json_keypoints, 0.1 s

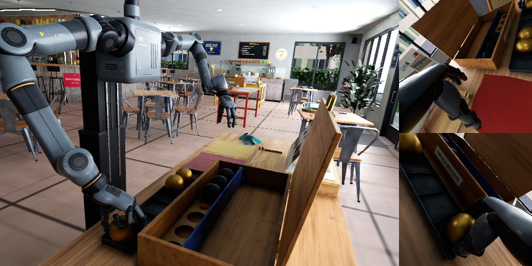R 300 -482 49, 0 0 -100, 94 35 0, 68, tips 17 6 123, 28 91 125, 6 90 125, -13 40 66. L 440 230 223, 0 0 -100, -71 71 0, 89, tips 17 6 124, 28 -100 125, 6 -100 125, -13 -40 66. Base. Camera 658 -1013 495, -26 93 -26, 96 29 6
{"right": {"points": [299.0, -482.3, 169.5, 258.5, -497.3, 49.2, 340.6, -466.7, 49.7], "thumb": [16.8, 6.2, 123.3], "index": [27.6, 90.8, 124.8], "middle": [5.6, 89.9, 124.6], "ring": [-13.1, 40.2, 66.1]}, "left": {"points": [440.2, 229.8, 342.8, 401.8, 268.5, 222.7, 479.1, 191.1, 222.8], "thumb": [16.6, 6.2, 123.8], "index": [28.4, -99.5, 124.6], "middle": [5.6, -99.9, 124.6], "ring": [-13.1, -40.3, 66.5]}, "base": [0.0, 0.0, 0.000]}

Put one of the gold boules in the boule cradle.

{"right": {"points": [299.1, -482.3, 169.5, 266.1, -494.4, 49.4, 333.1, -469.4, 49.7], "thumb": [19.8, 47.1, 115.3], "index": [25.6, 69.9, 123.6], "middle": [5.6, 71.0, 121.5], "ring": [-13.1, 40.2, 63.7]}, "left": {"points": [440.3, 229.9, 342.7, 402.0, 268.4, 222.7, 479.0, 191.3, 222.8], "thumb": [16.7, 5.6, 123.7], "index": [28.1, -98.7, 124.6], "middle": [5.6, -100.1, 124.6], "ring": [-13.3, -39.9, 66.1]}}
